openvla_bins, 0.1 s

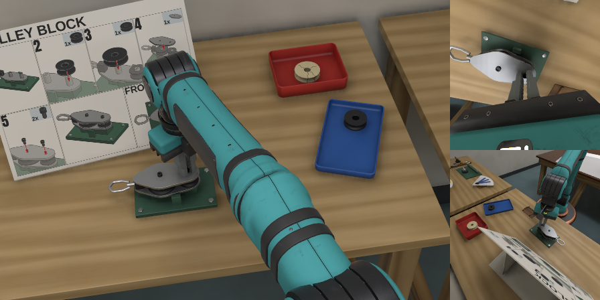R -73 33 1281, 7 67 74, 80 -48 36, 8. Base. Camera 1877, -6 -67 -74

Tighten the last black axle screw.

128 128 128 125 101 98 54 128 128 128
